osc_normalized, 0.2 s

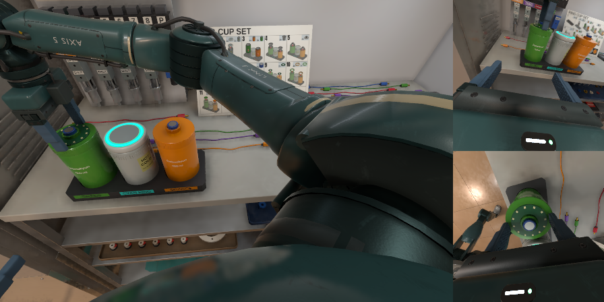R 575 -85 179, 0 0 -100, 73 -68 0, 80. L 433 127 127, 65 -73 -18, -75 -67 0, 105. Base. Head -48 46. Camera 83 -59 477, 47 -52 -72, -74 -67 0

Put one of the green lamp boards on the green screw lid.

[-0.017, 0.000, 0.131, 0.000, 0.000, 0.000, -0.45, 0.000, 0.000, 0.000, 0.000, 0.000, 0.000, -0.91, 0.000, 0.000, 0.000, 0.000, 0.000]
